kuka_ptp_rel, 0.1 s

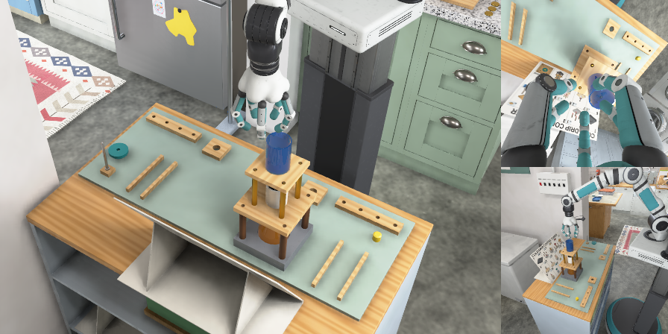R joints -27 32 85 1 63 -50, 589 278 395, -2 0 -100, 23 97 0, 53, tips 0 -34 147, 33 -11 147, 21 28 147, -20 28 147, -34 -11 147. Torso joints 933. Base. Camera 1360 1018 1333, -50 -50 -71, -72 69 2

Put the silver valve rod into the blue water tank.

PTP_REL {A1 1.84, A2 -0.52, A3 1.15, A4 -0.16, A5 -0.89, A6 -1.76}
GRIP(33.9)
SET_index({index_x -2.5, index_y 0.9, index_z 0.1})
SET_middle({middle_x -2.0, middle_y -2.7, middle_z 0.1})
SET_little({little_x 3.0, little_y 1.4, little_z 0.0})
